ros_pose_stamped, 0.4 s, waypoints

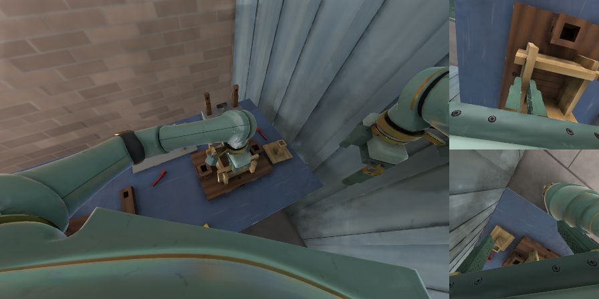R 363 -279 262, 0 0 -100, -98 17 0, 110. L 367 22 132, 0 0 -100, 82 57 0, 11. Base. Camera 118 12 615, 54 9 -84, 17 -99 0
right_pose: {position: {x: 0.3634, y: -0.2791, z: 0.2621}, orientation: {x: -0.643, y: 0.766, z: 0.000, w: 0.003}}
right_gripper: {position: 0.1100}
left_pose: {position: {x: 0.3666, y: 0.0225, z: 0.1318}, orientation: {x: 0.464, y: 0.886, z: -0.002, w: 0.002}}
left_gripper: {position: 0.0112}
base: {forward: 0.0000, left: 0.0000, turn_left: 0.000}

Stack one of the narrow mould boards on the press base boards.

right_pose: {position: {x: 0.3634, y: -0.2793, z: 0.2620}, orientation: {x: -0.643, y: 0.766, z: 0.000, w: 0.003}}
left_pose: {position: {x: 0.3662, y: 0.0219, z: 0.1215}, orientation: {x: 0.464, y: 0.886, z: -0.002, w: 0.002}}
left_gripper: {position: 0.0002}
base: {forward: 0.0003, left: 0.0000, turn_left: 0.000}
